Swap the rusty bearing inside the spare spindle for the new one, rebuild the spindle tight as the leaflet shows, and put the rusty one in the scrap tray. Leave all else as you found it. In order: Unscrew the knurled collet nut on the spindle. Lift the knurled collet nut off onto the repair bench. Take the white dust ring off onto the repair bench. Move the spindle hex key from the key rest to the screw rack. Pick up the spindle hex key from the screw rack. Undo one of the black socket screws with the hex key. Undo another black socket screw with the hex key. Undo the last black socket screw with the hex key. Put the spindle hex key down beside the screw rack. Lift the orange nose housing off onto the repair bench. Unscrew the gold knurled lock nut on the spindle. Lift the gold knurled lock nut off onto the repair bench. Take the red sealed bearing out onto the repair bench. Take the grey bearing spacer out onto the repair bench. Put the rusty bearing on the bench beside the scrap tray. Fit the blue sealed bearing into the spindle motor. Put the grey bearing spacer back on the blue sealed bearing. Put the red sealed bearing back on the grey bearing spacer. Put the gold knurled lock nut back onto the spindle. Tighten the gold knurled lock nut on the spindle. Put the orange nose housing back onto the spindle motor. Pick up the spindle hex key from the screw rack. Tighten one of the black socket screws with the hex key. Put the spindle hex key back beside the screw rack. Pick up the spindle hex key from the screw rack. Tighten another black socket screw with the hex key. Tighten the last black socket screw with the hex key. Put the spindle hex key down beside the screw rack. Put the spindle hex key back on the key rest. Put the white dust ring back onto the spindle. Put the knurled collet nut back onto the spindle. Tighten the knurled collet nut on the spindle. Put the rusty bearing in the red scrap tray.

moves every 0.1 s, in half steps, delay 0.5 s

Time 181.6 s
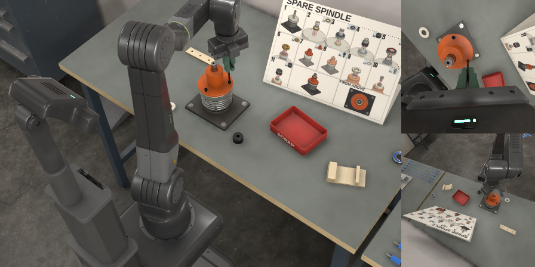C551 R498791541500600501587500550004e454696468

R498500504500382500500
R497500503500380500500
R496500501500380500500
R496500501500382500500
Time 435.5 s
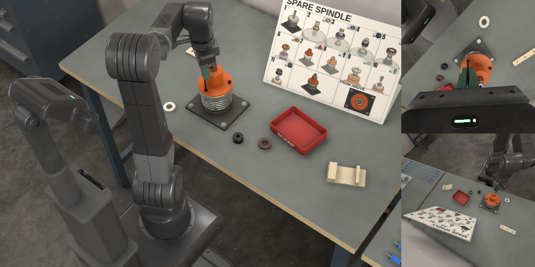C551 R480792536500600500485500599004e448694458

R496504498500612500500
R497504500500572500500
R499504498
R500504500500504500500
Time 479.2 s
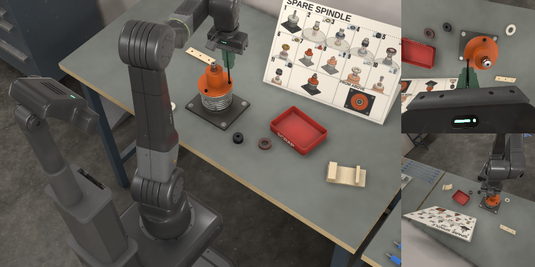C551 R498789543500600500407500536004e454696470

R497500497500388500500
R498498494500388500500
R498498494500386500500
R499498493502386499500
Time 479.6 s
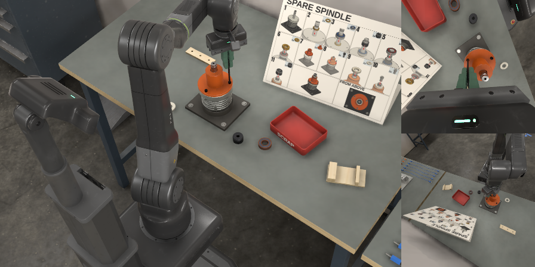C551 R497789544500600500411500455004e454696469

R500500494500388500500
R500500494500388500500
R502500496500394500500
R502498496501434502500
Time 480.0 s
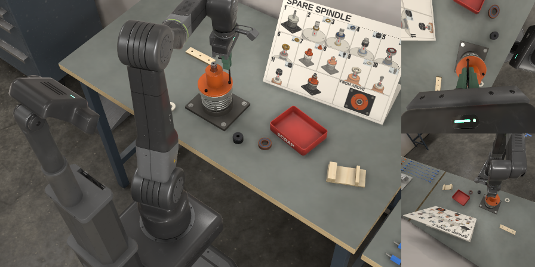C551 R497789543500600499475499403004e454696469

R500498497500476500500
R499498498500496500500
hold
R502500499
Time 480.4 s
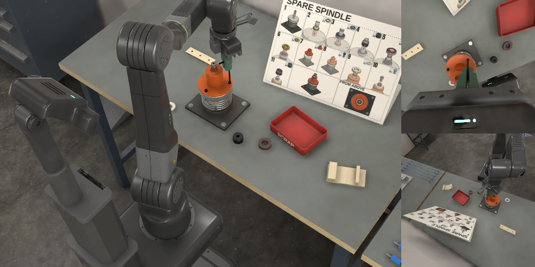C551 R497789542500600500555500416004e453696468

R502506499
R500512500
R499510498500508500500
R499506498500522500500
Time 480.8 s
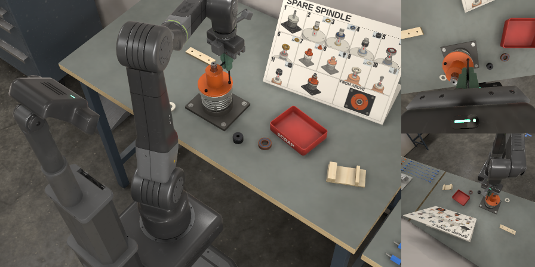C551 R497789542500600500570500429004e453696468

R498506501500558500500
R497506503500594500500
R498506504500612500500
R500506503501614502500
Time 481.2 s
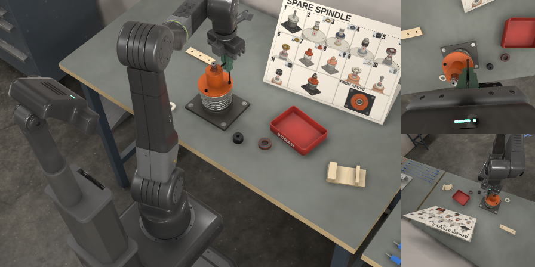C551 R497790542500600500570500428004e454696468

R501508504501614502500
R501508504500616500500
R503508503500616500500
R504508502500614500500
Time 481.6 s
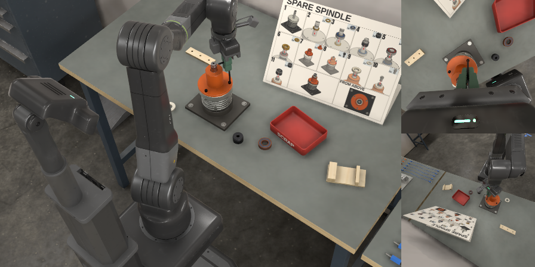C551 R497790542501600500526500404004e454696468

R504508502500614500500
R506508500500616500500
R506508500500616500500
R506508498500616500500
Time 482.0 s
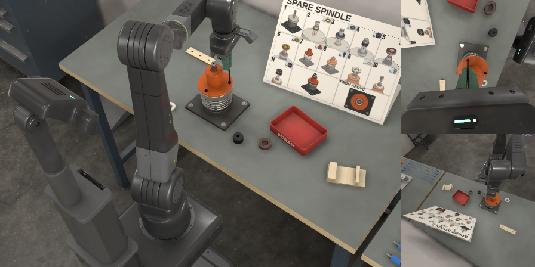C551 R497790543500600500445500416004e454696469

R506508498500614500500
R505508496500614500500
R503508495499616498500
R503508495499616498500
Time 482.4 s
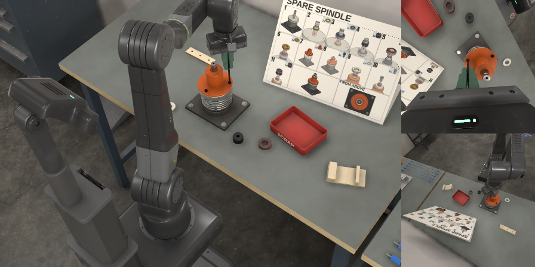C551 R497790544500600500403500475004e454696470

R502508493499614498500
R502508493500614500500
R500508494500616500500
R499508493499616498500
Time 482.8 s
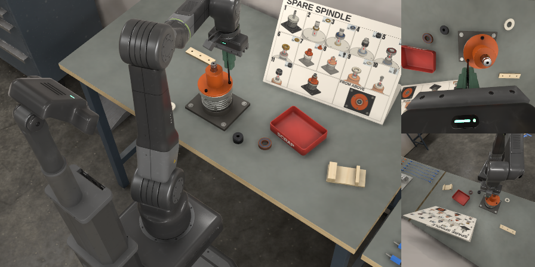C551 R499790543499600500423500564004e455696470

R498508494499614498500
R498508494499614498500
R496508495500616500500
R496508495500616500500
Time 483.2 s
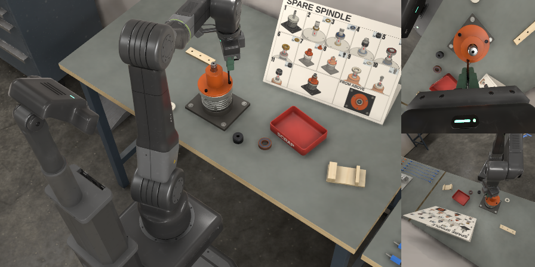C551 R499790543499600500497500600004e455696470

R495508497498614501500
R496508498498606501500
R497508500497568500500
R499508498499526498500
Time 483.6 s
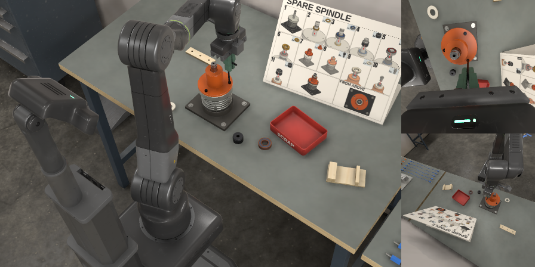C551 R499790542500600500565500576004e454696469

hold
hold
R500500500
R500494500
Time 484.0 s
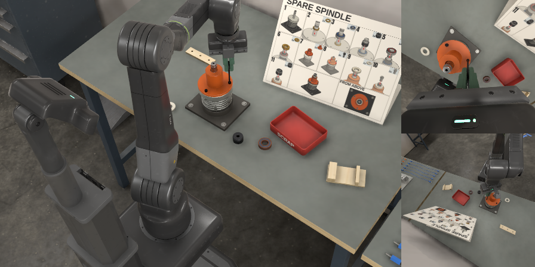C551 R498790541500600501600500497004e454696468

R499492498500490500500
R500494497500472500500
R503498497500438500500
R504500499500406500500
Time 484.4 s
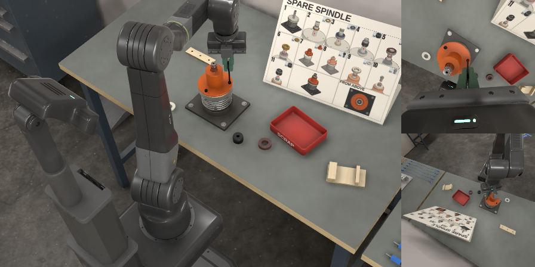C551 R498790541500600500600500492004e454696468

R503500500500390500500
R504500502500388500500
R503498503498388501500
R501498502498388501500
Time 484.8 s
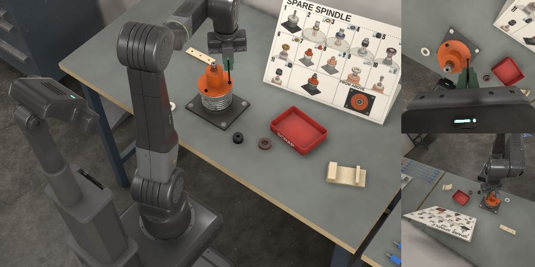C551 R498789541500600500600500502004e454696468

R500500503500386500500
R500500503500386500500
R500500503500388500500
R500498503500388500500
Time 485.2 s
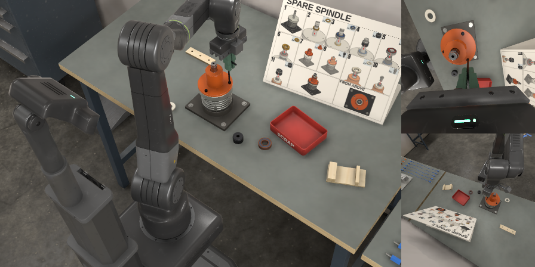C551 R499789542500600500571500570004e454696468

R497498503500386500500
R496498501500386500500
R496500501500388500500
R497500500500388500500
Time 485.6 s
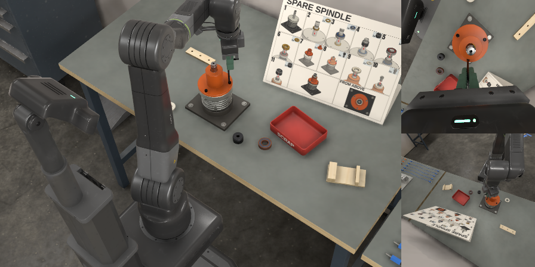C551 R499789543500600499485501599004e454696470

R496500498500386500500
R496498498500386500500
R495498497500388500500
R495498497500388500500
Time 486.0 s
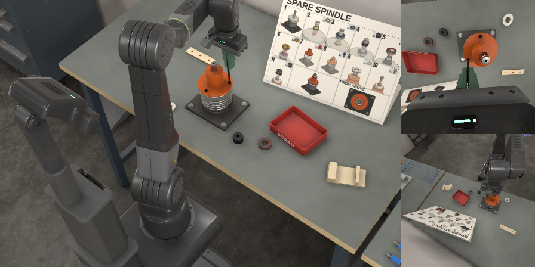C551 R499789544500600500422500563004e454696470

R496500495500386500500
R496500495500386500500
R498500494500388500500
R498498494500388500500
